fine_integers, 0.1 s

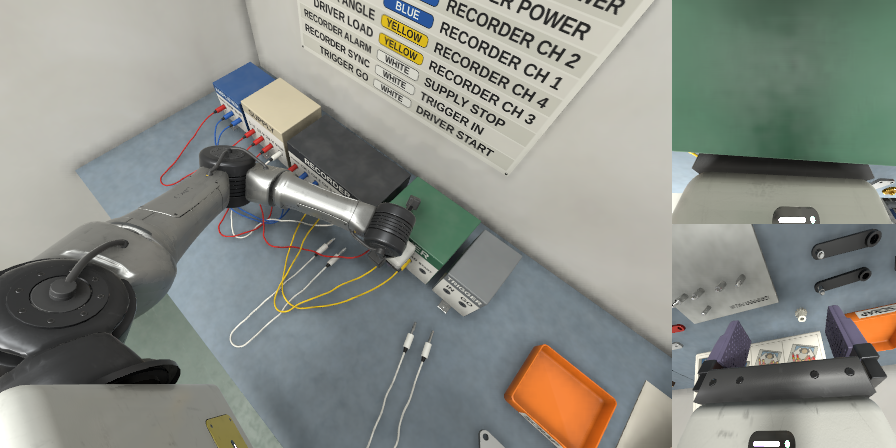R 356 -446 957, 0 0 -100, 0 100 0, 94. L 461 172 879, 21 2 -98, 9 -100 0, 22. Base. Head 50 62. Camera 202 49 1511, 30 36 -88, 77 -64 0
35577,-44580,95720,-23,31416,-14,9400,46060,17219,87862,-31145,-1415,-3291,2207,0,0,0,8713,10807

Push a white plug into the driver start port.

35564,-44580,95721,-23,31423,-12,9400,45716,17116,88462,-31128,-1432,-3271,2208,1,-10,0,8707,10805
